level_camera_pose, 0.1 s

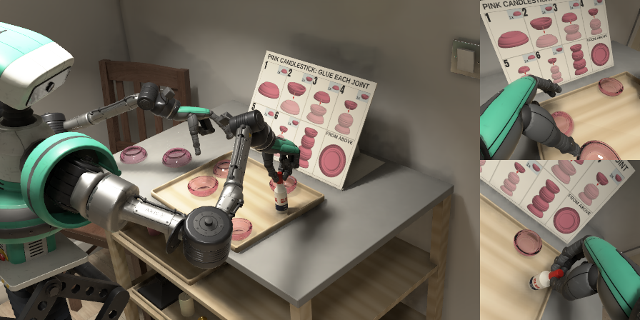R 20 867 1416, 0 100 0, 74 0 67, 7, tips 16 34 124, 24 57 125, 6 55 125, -10 40 64, -21 40 58. L -156 867 1622, 38 83 -40, -82 9 -57, 93, tips 15 7 124, 24 -101 126, 7 -101 125, -10 -40 66, -21 -39 59. Base. Camera 1821, -5 50 87, 100 9 0
R505717604500600500574500567007t500500500i500500500m500500500r500500500l500500500 L461717655538583460418509443093t500500500i500500500m500500500r500500500l500500500 B500500500

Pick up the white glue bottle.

R505717604500600500574500567000t501515495i498491497m500494497r500500497l500500499 L458711653555563444424510436093i500501500m500501500
